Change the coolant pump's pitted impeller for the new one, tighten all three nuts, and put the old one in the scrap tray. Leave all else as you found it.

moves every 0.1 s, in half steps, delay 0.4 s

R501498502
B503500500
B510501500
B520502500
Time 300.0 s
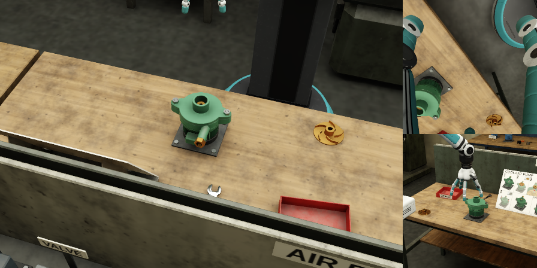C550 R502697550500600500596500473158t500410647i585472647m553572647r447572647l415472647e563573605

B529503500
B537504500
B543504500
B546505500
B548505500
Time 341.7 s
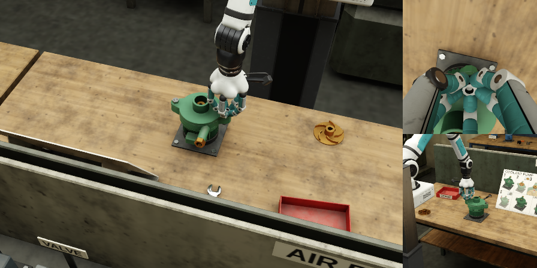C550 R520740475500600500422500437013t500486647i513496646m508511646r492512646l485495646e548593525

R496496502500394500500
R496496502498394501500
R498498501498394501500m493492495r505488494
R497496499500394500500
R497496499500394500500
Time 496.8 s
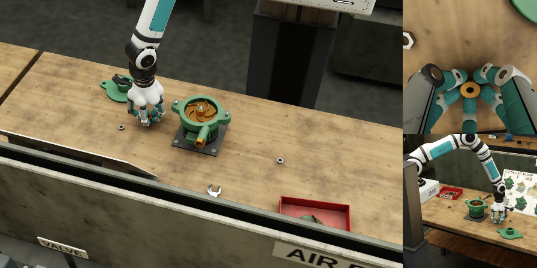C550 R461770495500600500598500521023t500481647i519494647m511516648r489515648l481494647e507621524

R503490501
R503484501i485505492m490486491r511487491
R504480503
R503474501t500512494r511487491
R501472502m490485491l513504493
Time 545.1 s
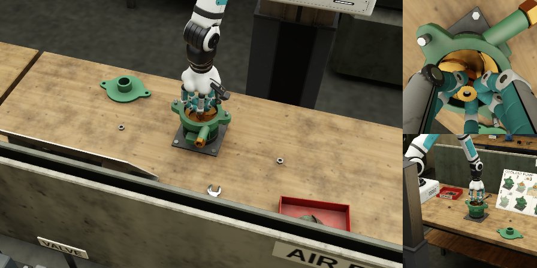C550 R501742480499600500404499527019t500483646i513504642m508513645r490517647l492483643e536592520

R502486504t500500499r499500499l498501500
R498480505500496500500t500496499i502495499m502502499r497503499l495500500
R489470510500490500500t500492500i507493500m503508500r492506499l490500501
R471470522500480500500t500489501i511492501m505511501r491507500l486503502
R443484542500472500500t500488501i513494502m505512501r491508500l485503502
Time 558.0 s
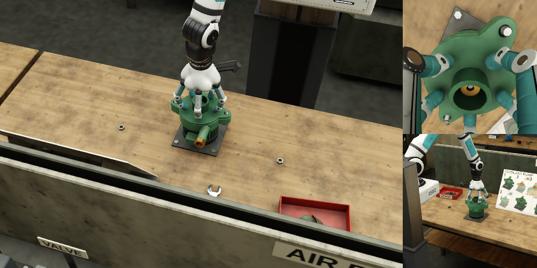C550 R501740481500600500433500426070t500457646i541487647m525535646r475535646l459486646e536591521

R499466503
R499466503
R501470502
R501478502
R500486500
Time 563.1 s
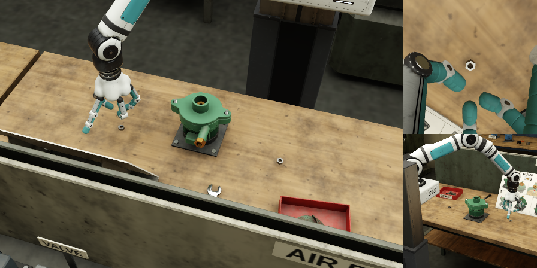C550 R440756486500600500592500461022t500480630i609465633m511515630r489514631l391464632e505624525

R503496501l497499498
hold
Ri502499498l498499498
hold
hold
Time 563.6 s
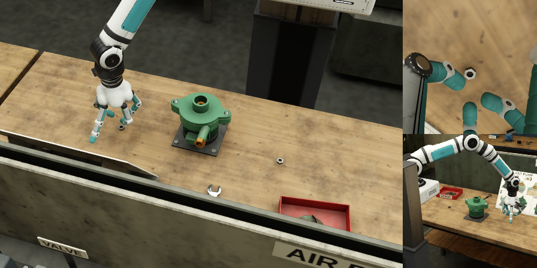C550 R441762486500600500596500473028t500478633i609465633m513517632r487518633l390464632e504629524

Ri504499496
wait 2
R504500500500510500500
R504502500500520500500
R503506501500532500500
R502512499500540500500
R502530499500534500500
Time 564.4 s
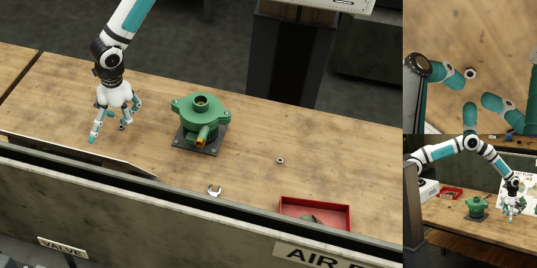C550 R441762486500600500596500472028t500478632i609465633m513517632r487518633l387463629e504629524

R503544501501522502500
R501544502
R502532504
R502516504498500501500
hold
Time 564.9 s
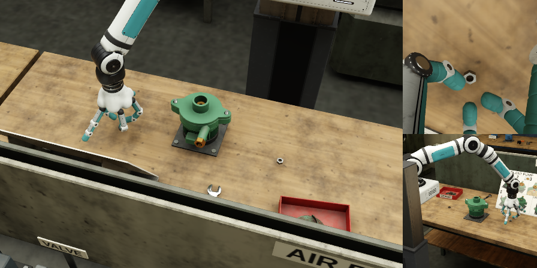C550 R441767486501600500584499446028t500478632i609465633m513517632r487518633l387463629e503632524

R503498501500500500500
hold
hold
Rt500502500m499499500r501498499
Rt500505500m497496500r503496499
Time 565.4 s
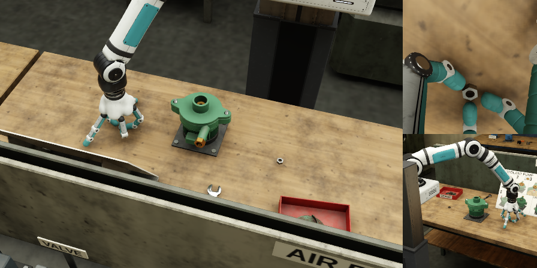C550 R441773486500600500583500444028t500478632i609465633m513517632r487518633l387463629e502638523

Rr503496500
Rt500505500m497496500r503496500
Rt500505500m497496500r503496500
Rt500505500m497496500r503496500
Rt500499500m500500499r503496500
Rt500501498m499499498r501499498
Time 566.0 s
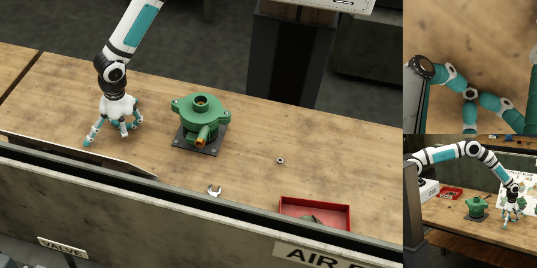C550 R441774486500600500583500444021t500482632i609465633m511515632r489515632l387463629e502638523

Rt500504497i501500499m498497497r502498497l503501503
Rt500504498i498500502m499498499r501499498l506502505
Ri497501502l506502506
Rt500503498i497501502l505502505
Rt500503498i497501502m498497498l506502505
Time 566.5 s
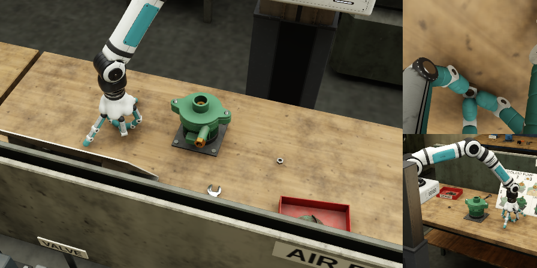C550 R441773486500600500583500444014t500484633i609465633m509512632r492511633l387463629e502638523

Ri494502504l504502503
Ri494502504l502501501
R504500503i495502504
Ri495502503
R504498503i496501502
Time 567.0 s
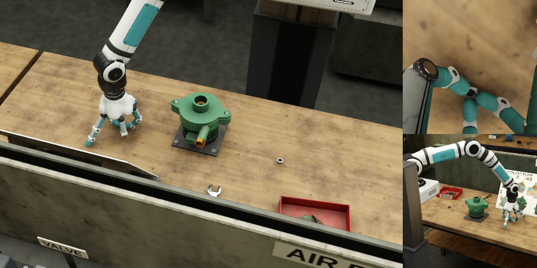C550 R441773486500600500583500444013t500486632i604466636m509512632r492511632l395466636e502638523

R503496501i498501501m499497498
R503492501t500503498i496501502m498496498r501498498
R502486499t500504498i494502504l499499499
R500482500i493502504r502498498l499499499
R500480500
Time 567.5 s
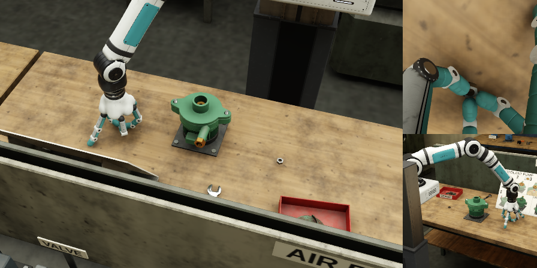C550 R441773486500600500583500444013t500486632i600468640m509512632r492511632l399467639e502637523

R503480501t500504497i496501502l498500499
R503478501
R503480501
R504484503
R504490503
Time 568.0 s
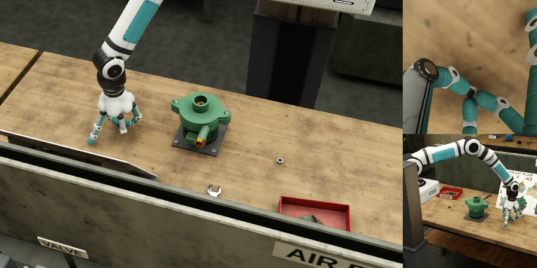C550 R441770486500600500583500444013t500486633i592470644m509512633r492511632l402468641e503635523

hold
Ri498501501m498496497
hold
R503494501
R503478501500498500500
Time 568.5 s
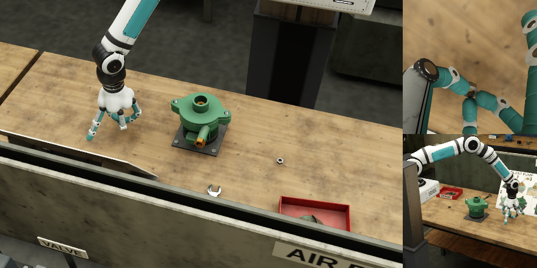C550 R441766486500600500583500444013t500486633i591470645m509512633r492511632l400468640e503632524

R503456501500494500500
R503426501500490500500
R504404503500486500500
R511394504500484500500
R522396504500482500500
R548412502500480500500
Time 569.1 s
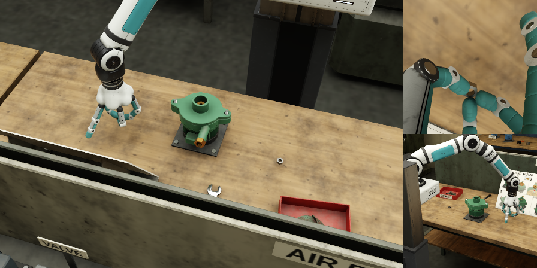C550 R441762486500600500584500445013t500486633i589471645m509512633r492511632l400468640e504628524

R575432502501480497500m499495497r501499499
R597456501501482497500
R607478500500482500500
R611492502500482500500
R610500505502484499500
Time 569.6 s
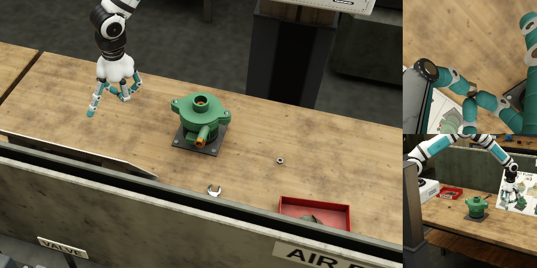C550 R446736486499600500591500459013t500486633i589471645m509512633r492511632l400468640e513608528

R594516504501484497500
R572530501499486498500
R540536500499490498500
R514536502m497496497
R502522504
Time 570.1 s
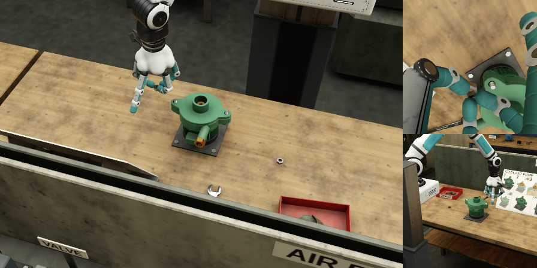C550 R474730486500600500597501475013t500486633i589471645m510511633r492512632l400468640e528592529

hold
hold
hold
R501504502
R499508503
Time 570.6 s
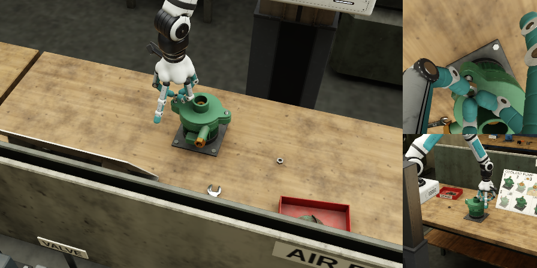C550 R484739486501600500598499482013t500486633i589471645m509512633r491512632l400468640e529593526

R499508503
R501504502
R501504502
R502506504m497498498r502497498
R504504503
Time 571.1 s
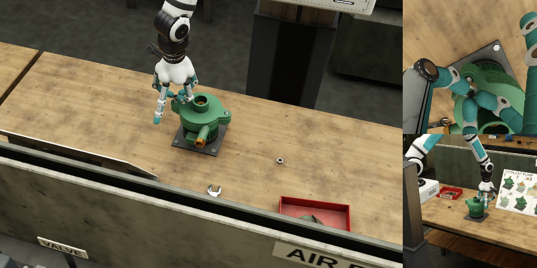C550 R484740486501600500598499482013t500486633i589471645m509512633r491512632l400468640e528594525

R505502502501504502500
R505502502501532502500
R504500503500562500500
R504500503500578500500
R505500502500580500500
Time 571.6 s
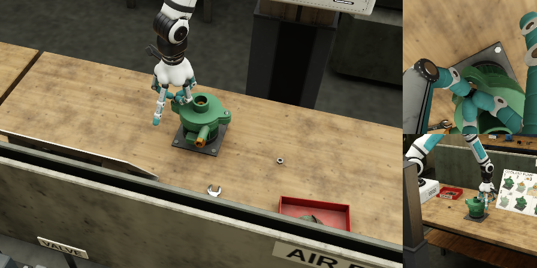C550 R483741486501600500598499482008t500487632i589471645m507508630r493510630l400468640e527595525

R505500502500580500500
R504502503500580500500
R503502501500580500500
R503500501500574500500
R503500501500548500500
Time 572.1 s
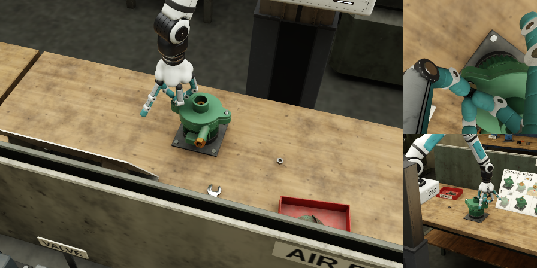C550 R483741486500600500576500435008t500487632i589471645m507508630r493509630l400468640e527595525

hold
hold
hold
Ri502499499m500501500r501500500l499499499
Rt500498500i512496493m503505502r498504502l496498497
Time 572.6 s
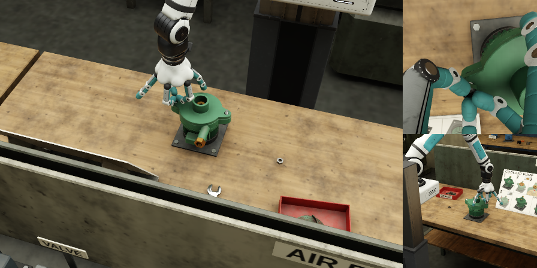C550 R483741486500600500522500402008t500487632i589471645m507508630r493509630l400468640e527595525

Rt500493500i519494488m505508502r495508502l493497494
Rt500491501i514495491m506509503r495509503l492498494
Ri512496491m505508503r495508503
R501500502i508497493
Rm501501500r499501500l496498496
Rl496498496
